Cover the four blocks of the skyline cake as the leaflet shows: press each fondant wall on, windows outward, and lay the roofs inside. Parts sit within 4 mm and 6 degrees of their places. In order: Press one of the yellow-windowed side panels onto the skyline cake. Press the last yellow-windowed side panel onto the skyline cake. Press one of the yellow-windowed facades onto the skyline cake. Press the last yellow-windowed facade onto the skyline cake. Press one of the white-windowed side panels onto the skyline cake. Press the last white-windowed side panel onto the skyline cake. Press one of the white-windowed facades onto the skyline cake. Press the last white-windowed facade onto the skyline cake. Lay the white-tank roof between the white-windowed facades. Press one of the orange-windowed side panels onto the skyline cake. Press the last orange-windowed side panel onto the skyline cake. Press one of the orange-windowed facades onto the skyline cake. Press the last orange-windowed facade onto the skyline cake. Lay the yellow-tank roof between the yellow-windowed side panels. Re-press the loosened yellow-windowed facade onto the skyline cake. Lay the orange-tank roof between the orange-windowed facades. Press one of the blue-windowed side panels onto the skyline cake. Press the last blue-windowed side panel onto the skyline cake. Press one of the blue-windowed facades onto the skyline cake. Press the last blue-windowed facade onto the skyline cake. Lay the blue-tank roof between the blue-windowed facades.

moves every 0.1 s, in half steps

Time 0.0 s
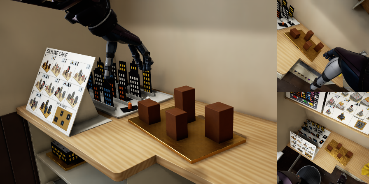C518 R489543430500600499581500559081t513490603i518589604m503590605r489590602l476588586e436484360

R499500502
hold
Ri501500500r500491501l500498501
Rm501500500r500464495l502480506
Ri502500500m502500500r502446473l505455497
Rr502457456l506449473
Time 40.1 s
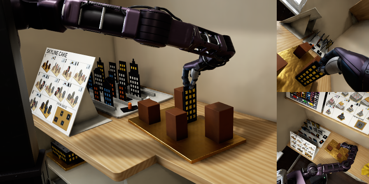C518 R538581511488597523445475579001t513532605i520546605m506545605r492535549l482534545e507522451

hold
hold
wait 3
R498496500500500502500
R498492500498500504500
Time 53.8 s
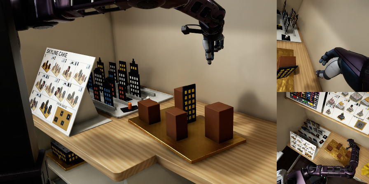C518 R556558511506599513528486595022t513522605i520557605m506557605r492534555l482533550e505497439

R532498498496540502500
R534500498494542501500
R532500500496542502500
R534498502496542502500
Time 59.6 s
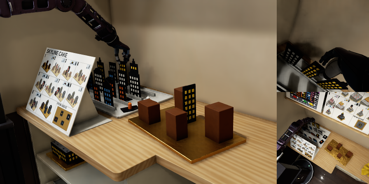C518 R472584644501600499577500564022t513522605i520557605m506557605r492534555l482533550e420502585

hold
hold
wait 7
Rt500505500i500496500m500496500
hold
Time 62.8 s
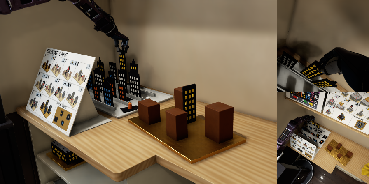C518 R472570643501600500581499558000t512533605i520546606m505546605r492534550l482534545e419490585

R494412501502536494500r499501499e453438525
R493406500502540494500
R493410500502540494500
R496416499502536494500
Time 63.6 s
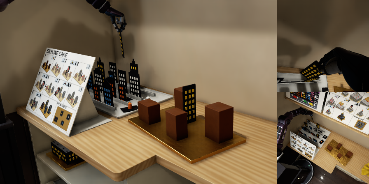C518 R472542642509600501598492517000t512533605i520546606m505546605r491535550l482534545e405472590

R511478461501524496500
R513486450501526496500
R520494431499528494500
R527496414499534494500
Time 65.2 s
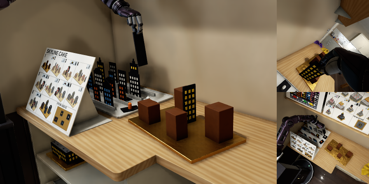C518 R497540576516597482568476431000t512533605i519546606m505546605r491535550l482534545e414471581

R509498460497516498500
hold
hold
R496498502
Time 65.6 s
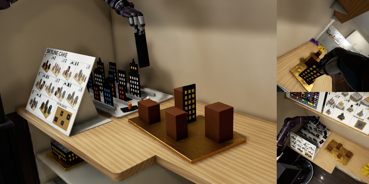C518 R498540571516597480563475427000t512533605i519546606m505546605r491535550l482534545e416472579

hold
B497498495
B487492481
B475485462
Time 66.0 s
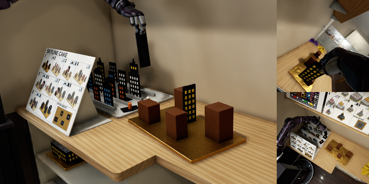C518 R501539567516597479561474426000t512533605i519546606m505546605r491535550l482534545e420473576

B467480449
B465479446
B468481452
B479488468
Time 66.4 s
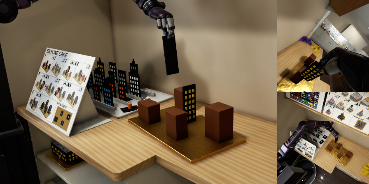C518 R527541535511597478550475417000t512533605i519546606m505546605r491535550l482534545e446473557

hold
hold
hold
hold
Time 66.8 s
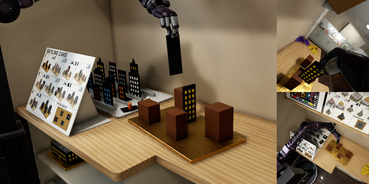C518 R527539531512597477548474416000t512533605i519546606m505546605r491535550l482534545e449472554

hold
hold
hold
hold
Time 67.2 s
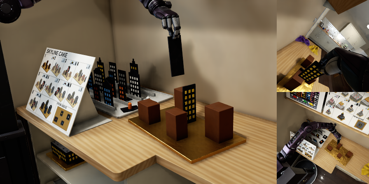C518 R529540530511597477548475416000t512533605i519546606m505546605r491535550l482534545e450473554

hold
hold
hold
hold
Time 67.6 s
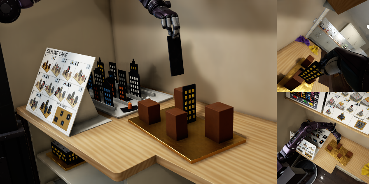C518 R529540530511597477548474416000t512533605i519546606m505546605r491535550l482534545e450473554

hold
hold
hold
R494512508502500496500
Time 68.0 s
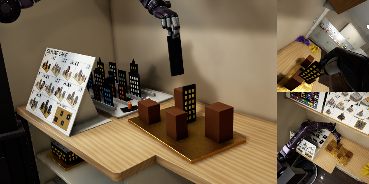C518 R528540530511597477548474416000t512533605i519546606m505546605r491535550l482534545e450473554

R493528516502500495500
R493550516
R496568509501500498500
R498586504
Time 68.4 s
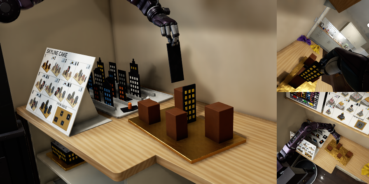C518 R528548533514597478547474416000t512533605i519546606m505546605r491535550l482534545e451478556

R497598503
R495598502
R493592501
R493578501
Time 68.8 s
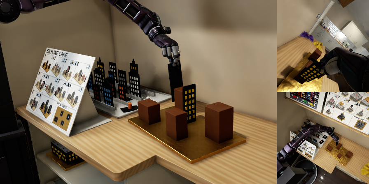C518 R528567533514597478547474416000t512533605i519546606m505546605r491535550l482534545e454491557

R495564502
R496546500
R496534498
R496518498
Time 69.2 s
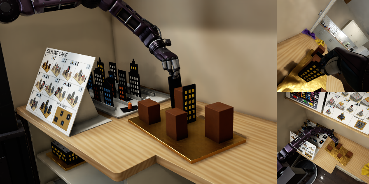C518 R528578533514597478547474416000t512533605i519546606m505546605r491535550l482534545e456499557

R497506501
hold
R496498500
hold
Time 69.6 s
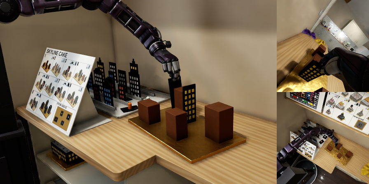C518 R528579533514597478547474416000t512533605i519546606m505546605r491535550l482534545e456500557

hold
hold
hold
hold
R500496496499502497500
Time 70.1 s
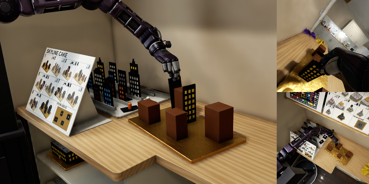C518 R528579533514597478547474416000t512533605i519546606m505546605r491535550l482534545e456500557

R505494489497502497500
R508496482495500496500
R511498481495500496500
R508502482495500496500
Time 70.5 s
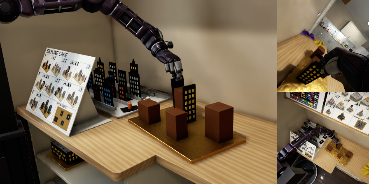C518 R530578530516596476546471416000t512533605i519546606m505546605r491535550l482534545e456502556

R505506485495500498500
R502508490
R498510495
R498510499
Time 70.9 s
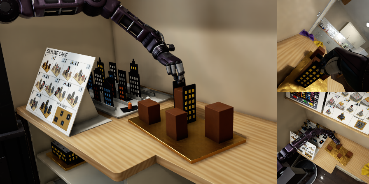C518 R531580528517595474546469417001t512533605i519546606m505546605r491535550l482534545e456506556

R497508501
R496506500
hold
hold
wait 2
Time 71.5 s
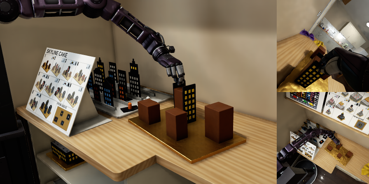C518 R531582528517595474546469417001t512533605i519546606m505546605r491535550l482534545e457507555

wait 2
R496494500
R496492500
R495490502
R493492501
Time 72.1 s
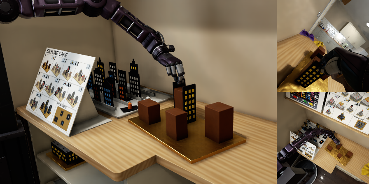C518 R531581528517595474546469417001t512533605i519546606m505546605r491535550l482534545e456506556

R494496499
R496502500
R498504499
R500504500
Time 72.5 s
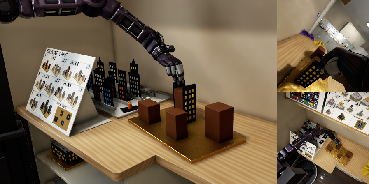C518 R531581528517595474546469417001t512533605i519546606m505546605r491535550l482534545e456506556

hold
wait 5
R496498500
R496498498
R497498497
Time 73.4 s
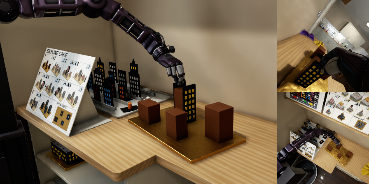C518 R531582527517595474546469417001t512533605i519546606m505546605r491535550l482534545e457507555

R498498495
R498498495
hold
R497498497
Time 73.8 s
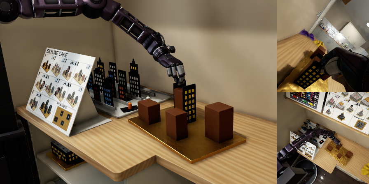C518 R532582527517595474546469417001t512533605i519546606m505546605r491535550l482534545e457508555

R498498495
hold
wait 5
R496498500
R492498503
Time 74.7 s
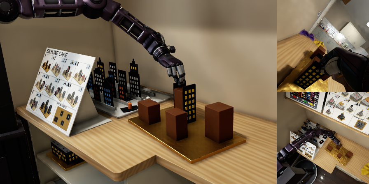C518 R532582527517595474546469417001t512532605i519545606m505545605r491535550l482534545e457508555

R491498505
R491496505
R494490504
R495484502
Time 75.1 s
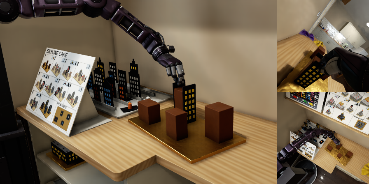C518 R531581527517595474546469417001t512532605i519546606m505546605r491535550l482534545e457506556

R496484500
hold
R496498500
R495504502497500501500
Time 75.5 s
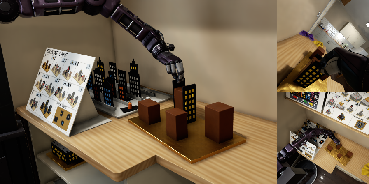C518 R531579527517595474546469417001t512532605i519546606m505546605r491535550l482534545e456505556

R497508503
R497508503
R497508501
R496506500
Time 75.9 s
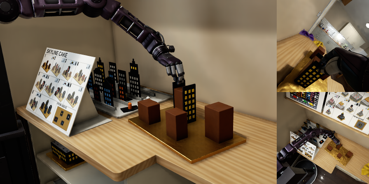C518 R531581528516595473546468417001t512532605i519546606m505546605r491535550l482534545e456507556

hold
R496498500501500498500
hold
hold
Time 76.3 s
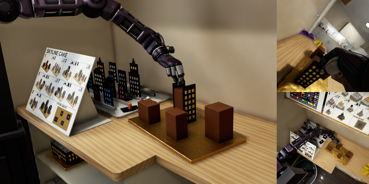C518 R531582527517595473546469417001t512532605i519546606m505546605r491535550l482534545e456507556

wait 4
R497496503
R498494504
R498492504501500498500
R497492501
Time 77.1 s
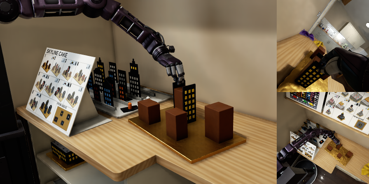C518 R531581528517595474546469417001t512532605i519546606m505546605r491535550l482534545e456507556

R496496500
R496502500
R496504500
R496504500
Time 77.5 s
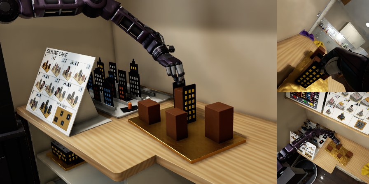C518 R531581528517595474546469417001t512532605i519546606m505546605r491535550l482534545e456507556

hold
hold
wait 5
R496496500
R496492500
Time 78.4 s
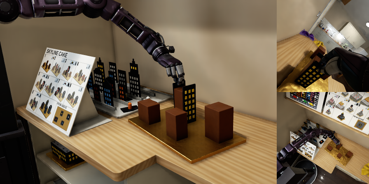C518 R531582528517595474546469417001t512532605i519546606m505546605r491535550l482534545e456507556

R495490502499500502500
hold
R495498502
R496502500
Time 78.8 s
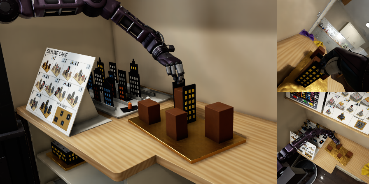C518 R531581528516595473546469417001t512532605i519546606m505546605r491535550l482534545e456506556

R496504500
R496504500
hold
hold
R497498501
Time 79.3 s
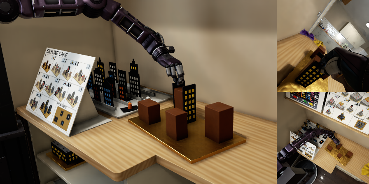C518 R531582528516595473546469417001t512532605i519546606m505546605r491535550l482534545e456507556

hold
hold
hold
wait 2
R496494500501500498500
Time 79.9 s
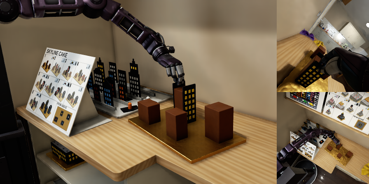C518 R531582528516595473546469417001t512532605i519546606m505546605r491535550l482534545e456508556

R495492502
R495490502
hold
hold
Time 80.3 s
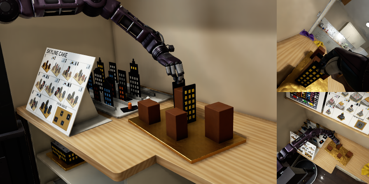C518 R531581528517595474546469417001t512532605i519546606m505546605r491535550l482534545e456506556

R496502500
R496504500
R496504500
hold
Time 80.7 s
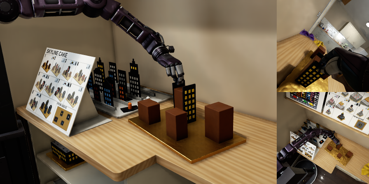C518 R531582528517595474546469417001t512532605i519546606m505546605r491535550l482534545e456507556

hold
R496498500
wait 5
R500498496
R501498492
R501498492
